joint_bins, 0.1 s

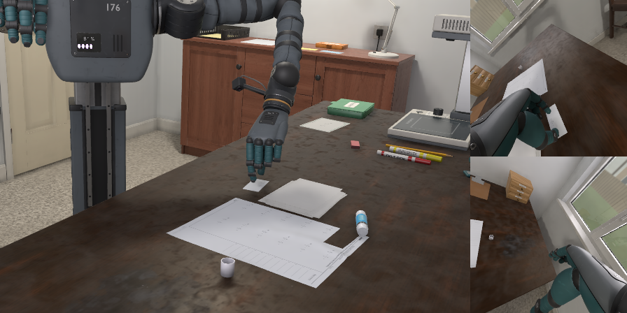R joints 125 38 -96 98 -92 83 -120, 486 -111 330, 0 0 -100, 100 0 0, 96, tips 15 -12 123, 21 106 124, 4 106 125, -13 107 122, -28 104 102. L joints 58 107 -94 126 99 -22 -34, 288 311 26, 1 0 -100, -79 62 0, 19, tips 15 -23 124, 15 -71 125, 6 -43 74, -10 -40 66, -22 -39 59. Torso joints 655. Camera 1354 -75 420, -91 28 -30, 28 96 6

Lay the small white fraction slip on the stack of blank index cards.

128 128 128 128 128 128 128 255 128 128 128 128 128 128 128 128 128 128 128 128 128 128 128 127 126 126 126 128 130 126 51 128 128 128 128 128 128 128 128 128 128 128 128 128 128 128 128
